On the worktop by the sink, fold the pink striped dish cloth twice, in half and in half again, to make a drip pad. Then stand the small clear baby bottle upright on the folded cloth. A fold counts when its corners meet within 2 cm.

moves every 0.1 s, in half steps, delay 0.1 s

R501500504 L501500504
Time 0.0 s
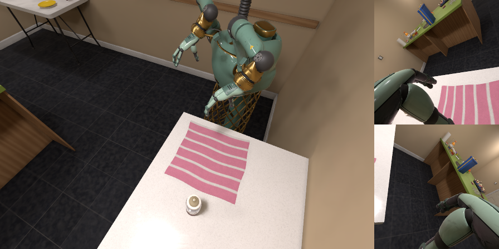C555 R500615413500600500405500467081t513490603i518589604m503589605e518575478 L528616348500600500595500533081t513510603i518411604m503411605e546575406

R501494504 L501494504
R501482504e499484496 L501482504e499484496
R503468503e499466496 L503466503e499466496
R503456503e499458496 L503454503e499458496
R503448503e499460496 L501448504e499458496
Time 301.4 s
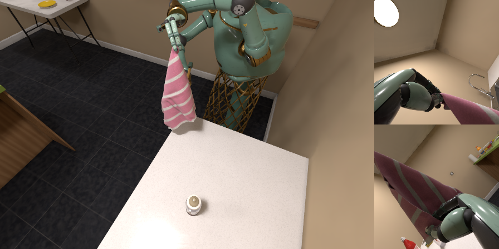C555 R501630376552480417415494448004t513531604i518547605m503548605e492625474 L493569364520557420520577560000t515455601i515450607m503461603e541550394

Rt500505500i500495500m500495500
Ri500495500m500495500
Rt500505500i500495499m500495500
Rt500507500i500494498m500495500
Ri500496499m500497499
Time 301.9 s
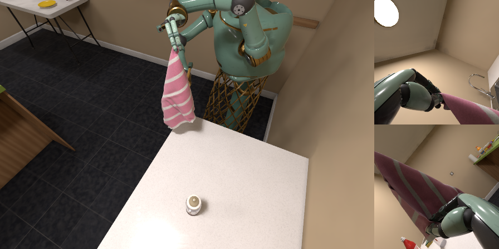C555 R501630376552480417415494448000t512532606i518543606m503542606e492625474 L493569364520557420520577560000t515455601i515450607m503461603e541550394

Rt501513496i499492497m501496498
Rt502523492i498486494m501492496
Rt503528489i497483492m501490495
Rm501490495
hold
hold
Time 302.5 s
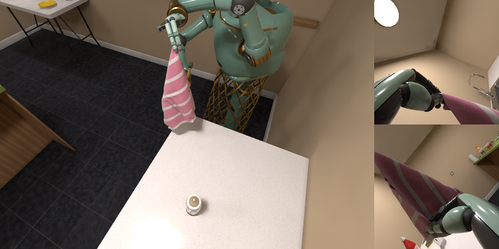C555 R501630376552480417415494448000t512534606i519541605m504541607e492625474 L493569364520557420520577560000t515455601i515450607m503461603e541550394

hold
hold
hold
hold
hold
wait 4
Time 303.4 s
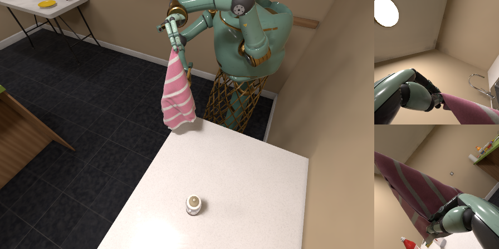C555 R501630376552480417415494448000t512534606i519541605m503541607e492625474 L493569364520557420520577560000t515455601i515450607m503461603e541550394

hold
hold
hold
R505486509506502506500 L508504493500508506500e513492500
R508472518515502512500 L514508480502516512500e533482491
R515460525520502516500 L524510471504520518500
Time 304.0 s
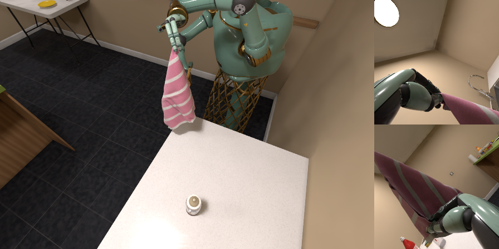C555 R501629376552482417415494448000t512534606i519541605m503541607e491624475 L493570363516558420520578560000t515455601i515450607m503461603e543549394

R518454528524502521500 L526512464507524521500
R518452528525500523500 L524514460507528521500
R515454526525502523500 L524514460505528521500
R515454525527502523500 L524516460506526523500
R515456525527502523500 L524516460508526523500e559530427
